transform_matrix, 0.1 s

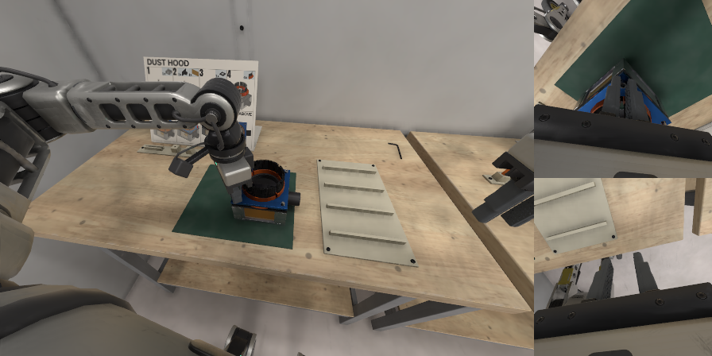R 364 -262 180, 0 0 -100, 14 -99 0, 30. L 346 173 88, 0 0 -100, 72 70 0, 9. Base. Head 17 45. Camera 118 25 407, 67 21 -71, 30 -95 0
right matrix: 0.990 0.140 0.000 0.364 0.140 -0.990 0.001 -0.262 0.000 -0.001 -1.000 0.180; gripper: 0.030
left matrix: -0.696 0.718 -0.002 0.346 0.718 0.696 0.004 0.173 0.005 0.001 -1.000 0.088; gripper: 0.009
base: 0.000 0.000 0.000
head: 0.305 0.785

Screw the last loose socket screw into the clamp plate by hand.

right matrix: 0.990 0.140 -0.001 0.363 0.140 -0.990 0.001 -0.263 -0.001 -0.001 -1.000 0.179
left matrix: -0.547 0.837 0.001 0.347 0.837 0.547 -0.004 0.172 -0.004 -0.001 -1.000 0.088; gripper: 0.008
